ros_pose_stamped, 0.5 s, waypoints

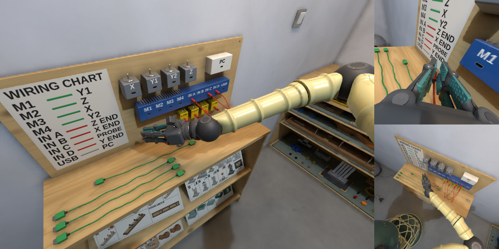R 744 -39 948, 67 68 -30, 72 -70 1, 11. Camera 278 96 1387, 64 -42 -64, -55 -84 1
pose: {position: {x: 0.7441, y: -0.0388, z: 0.9477}, orientation: {x: -0.740, y: -0.316, z: -0.548, w: 0.227}}
gripper: {position: 0.0107}

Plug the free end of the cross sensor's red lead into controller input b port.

pose: {position: {x: 0.7138, y: -0.2054, z: 1.0196}, orientation: {x: -0.799, y: -0.110, z: -0.587, w: 0.071}}
gripper: {position: 0.0000}
